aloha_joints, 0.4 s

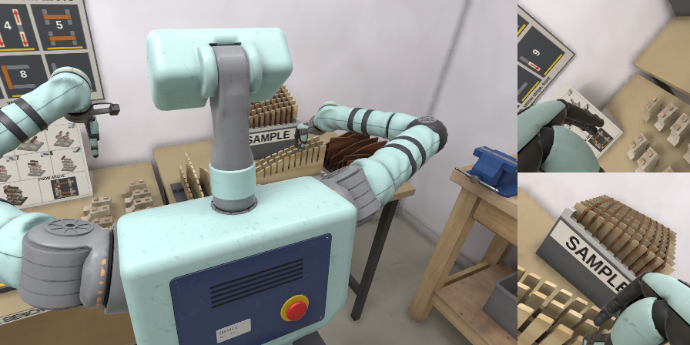R joints 59 95 -57 101 86 -45 51, 560 -429 145, 16 7 -98, 99 -7 15, 4, tips 12 27 105, 13 52 105, 5 37 62. L joints 82 65 -43 109 105 -114 94, 537 202 263, 0 0 -100, -100 0 0, 81, tips 13 10 103, 18 -89 104, 3 -89 105. Torso joints 229. Base. Camera -317 132 658, 77 -36 -52, -40 -92 4
[1.429, 1.142, -0.745, 1.911, 1.832, -1.982, 1.646, 1.00, 0.013, 0.010, 0.103, 0.018, -0.089, 0.104, 0.003, -0.089, 0.105, 1.036, 1.666, -0.988, 1.762, 1.503, -0.781, 0.888, 0.05, 0.012, 0.027, 0.105, 0.013, 0.052, 0.105, 0.005, 0.037, 0.062, 0.229, 0.000, 0.000, 0.000]

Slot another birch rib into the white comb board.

[1.429, 1.142, -0.745, 1.910, 1.832, -1.982, 1.646, 1.00, 0.013, 0.010, 0.103, 0.018, -0.089, 0.104, 0.003, -0.089, 0.105, 1.052, 1.671, -0.980, 1.758, 1.537, -0.805, 0.874, 0.05, 0.012, 0.028, 0.105, 0.013, 0.052, 0.105, 0.005, 0.037, 0.062, 0.229, 0.000, 0.000, 0.000]
